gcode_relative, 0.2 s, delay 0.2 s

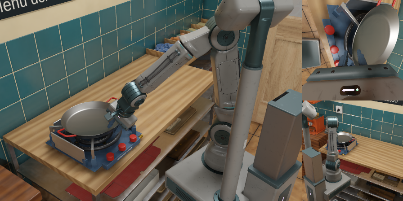R 374 306 119, 47 12 -87, 85 21 49, 28. Base. Camera -450 825 845, 64 -56 -53, -65 -76 0

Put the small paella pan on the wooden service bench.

G91 G1 X0.0 Y0.0 Z0.0 A0.0 B0.0 C0.0 S0.0
